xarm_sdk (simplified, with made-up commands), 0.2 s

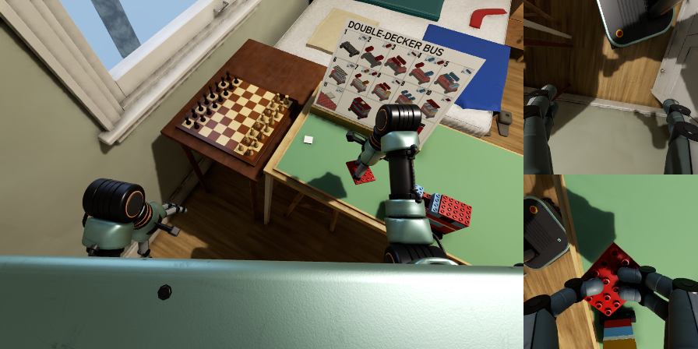R 475 -293 122, 0 0 -100, 86 -52 0, 15, tips 0 -17 129, 12 15 131, -12 15 130. L 258 257 152, 0 0 -100, -93 36 0, 126, tips 0 75 145, 12 -74 147, -12 -74 147. Base. Camera 116 1 772, 46 1 -89, 2 -100 0
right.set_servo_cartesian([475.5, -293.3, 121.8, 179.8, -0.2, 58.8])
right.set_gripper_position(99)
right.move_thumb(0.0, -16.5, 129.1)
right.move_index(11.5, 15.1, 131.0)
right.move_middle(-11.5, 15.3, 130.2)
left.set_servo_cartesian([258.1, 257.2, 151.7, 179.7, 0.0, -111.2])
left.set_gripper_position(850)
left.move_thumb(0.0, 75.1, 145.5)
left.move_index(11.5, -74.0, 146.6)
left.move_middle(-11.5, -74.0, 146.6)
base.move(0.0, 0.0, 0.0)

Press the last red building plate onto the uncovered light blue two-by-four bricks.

right.set_servo_cartesian([458.0, -325.3, 134.6, 180.1, -0.6, 68.1])
right.set_gripper_position(0)
right.move_thumb(0.0, -12.2, 126.8)
right.move_index(11.5, 11.3, 129.4)
right.move_middle(-11.5, 12.2, 128.7)
left.set_servo_cartesian([258.1, 257.4, 151.8, 179.8, 0.0, -111.2])
base.move(0.0, 0.1, 0.0)
